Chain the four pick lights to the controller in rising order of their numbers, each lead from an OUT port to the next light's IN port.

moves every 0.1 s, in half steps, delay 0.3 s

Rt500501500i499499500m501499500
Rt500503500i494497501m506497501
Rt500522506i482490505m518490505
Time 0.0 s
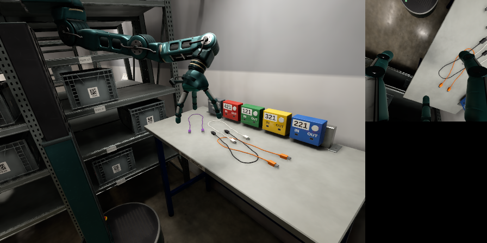C522 R507559409500600500585500553148t500416653i573542653m427542653e460495441

Rt500526507i482490505m518490505
Rt500526505i482490503m518490503
Rt500530501i482490502m518490502
Rt500533495i482490500m518490500
Rt500533492i482490499m518490499
Rt500531488i484491498m516491498
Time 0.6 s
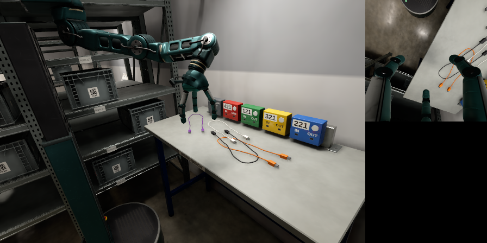C522 R507559409500600500585500553099t500446659i551530658m449530658e460495441

Rt500529484i488493497m512493497
Rt500526482i491495497m509495497
Rt500523480i494496497m506496497
Rt500518482
Rt500515484i498499498m502499498
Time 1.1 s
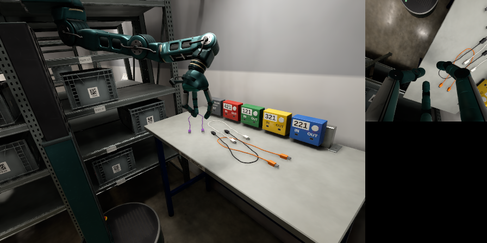C522 R507559409500600500585500553027t500498643i527516656m473516656e460495441

R502502505498500499500t500513480
R508508512497502497500t500509487
R521518525495506492500t500504492
R530526539492508486500t500500495
R538534557487510482500
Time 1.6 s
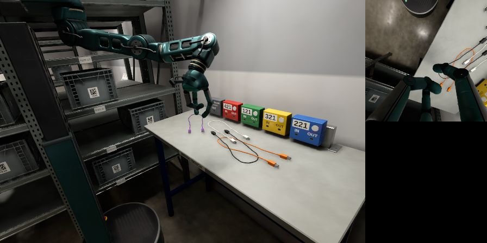C522 R507559409501600499585500553035t500527613i522513652m478513652e460496442

R544540572487514478500t500500496
R546546588485518473500t500500496
R542550599486520469500
R535552611487524467500
R525552621488526463500
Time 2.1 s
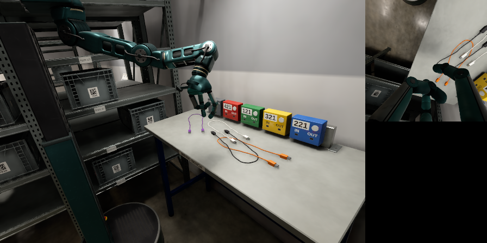C522 R517567423515598489589491545037t500528605i522513652m478513652e459507454

R509550629489530462500t500500501
R491548633493532461500
R469546634498534461500t500501501
R451544631500536461500t500501502
R430540623503538463500t500501502
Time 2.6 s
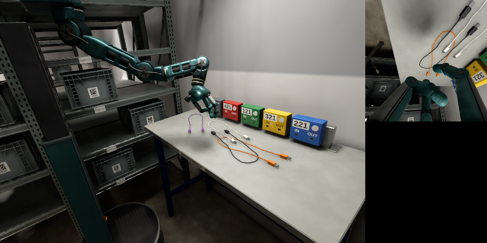C522 R524580453540587471591467526037t500528603i522513652m478513652e449527474

R411536616507540464500t500500502
R393534603510540467500
R379530589512540473500t500500501
R367528574515540478500
R360526561516540480500
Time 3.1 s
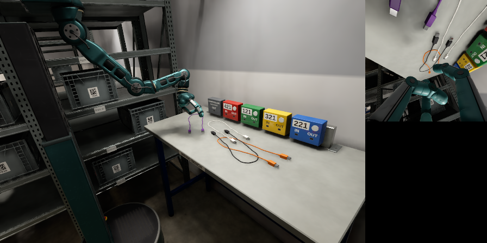C522 R510589482554573458581441499037t500530606i522513652m478513652e431542486

R359522545516540485500
R360518531517538489500
R364514520516536491500
R371510509515534495500
R384506501513530499500
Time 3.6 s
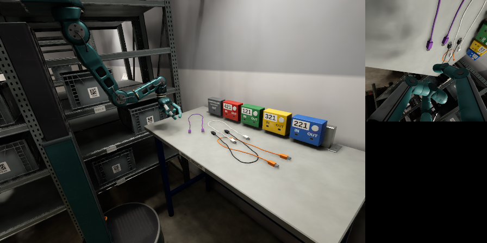C522 R472596502550569447559428462037t500530607i522513652m478513652e400555484

R397504496513528500500
R413502493510524502500
R428500492508520501500
R447500493506514502500
R466500494504510501500
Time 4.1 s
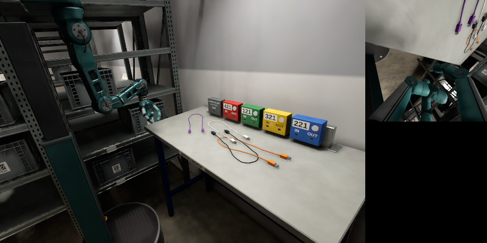C522 R442598503539574445544432441038t500530607i522513652m478513652e387558475

R482500496
hold
hold
hold
hold
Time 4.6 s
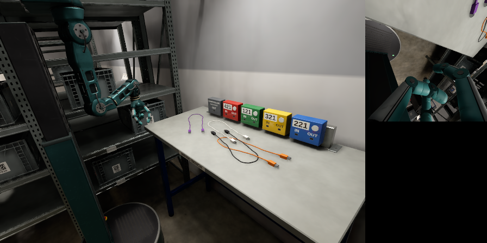C522 R429598501532577444537436433038t500530607i522513652m478513652e382558469

B500500498
B500500493
B500500486
B501500479
B501500472
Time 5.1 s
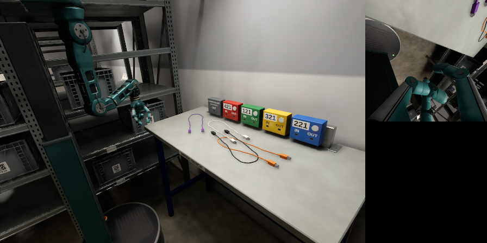C522 R430598501532576444537436433037t500530607i522513652m478513652e382558469

B501500465
B501500459
R501500498500502500500 B502500453
B502500447
B502500441
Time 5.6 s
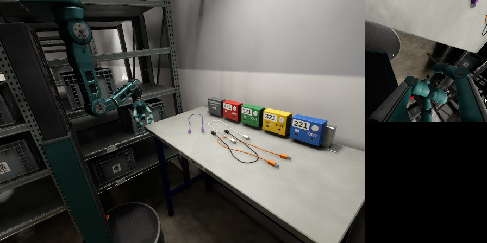C522 R434598495526576441531436430037t500530607i522513652m478513652e383558467

B502500436
B502500431
B502500427
B503500424
B503500420
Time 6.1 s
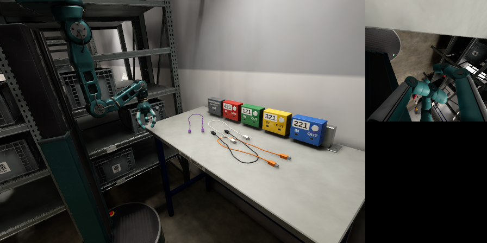C522 R440598481513576437515436425038t500530607i522513652m478513652e385558464

B503500417
B503500415
B503500413
B503500411
B503500410
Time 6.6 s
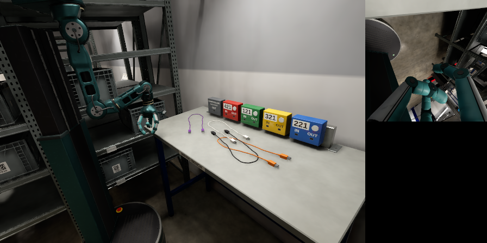C522 R445598459495576436493436424038t500530607i522513652m478513652e387558459

B503500411
B503500412
B503500413
B503500414
B503500416
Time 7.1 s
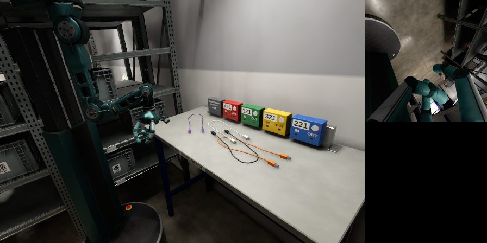C522 R442598435475576441470436430037t500530607i522513652m478513652e387558453

B503500419
B502500422
B502500426
B502500431
B503500436
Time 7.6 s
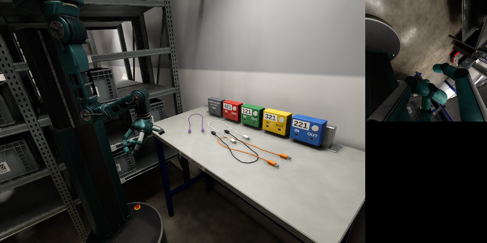C522 R432598414458576451450436442038t500530607i522513652m478513652e385558447

B502500440
B502500446
B502500453
B502500459
B501500465
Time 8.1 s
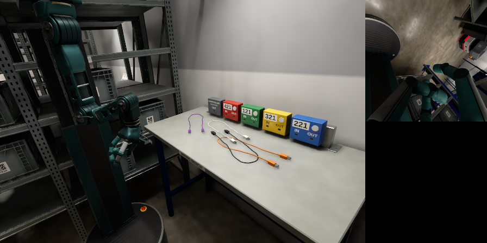C522 R421598400448576462438436455038t500530607i522513652m478513652e383558444

B501500471
B501500478
B501500486
R502500501 B500500493
B501500500
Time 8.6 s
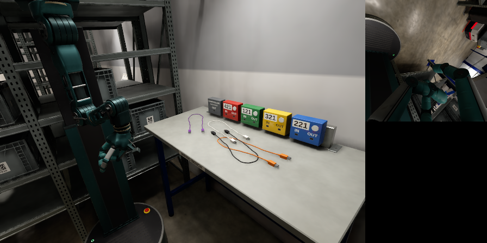C522 R413598394443576469433436464037t500530607i522513652m478513652e381558442

B504500507
B508500515
B512500523
R503500499 B516500530
B520501537
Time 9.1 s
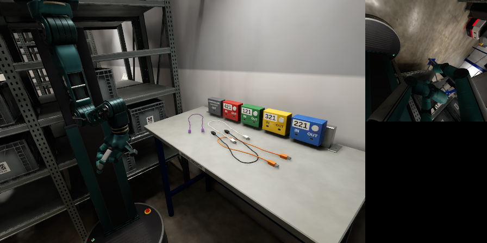C522 R413598393443576470432436465037t500530607i522513652m478513652e382558441

R503500499500498500500 B523501543
B526501549
B530501555
B533502561
B536502567
